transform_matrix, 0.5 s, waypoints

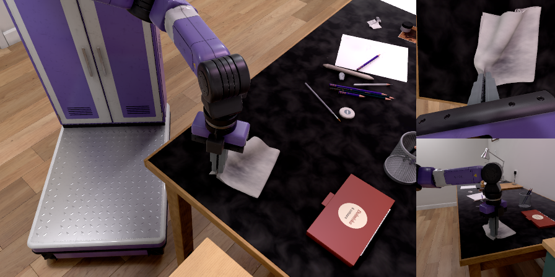R 455 436 780, 0 0 -100, 36 93 0, 3. Camera 920 382 1436, -64 4 -77, 5 100 1
matrix: -0.934 0.356 0.003 0.455 0.356 0.934 0.003 0.436 -0.001 0.004 -1.000 0.780; gripper: 0.003

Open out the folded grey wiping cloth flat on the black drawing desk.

matrix: -0.935 0.355 0.003 0.455 0.355 0.935 0.004 0.434 -0.001 0.005 -1.000 0.773; gripper: 0.024
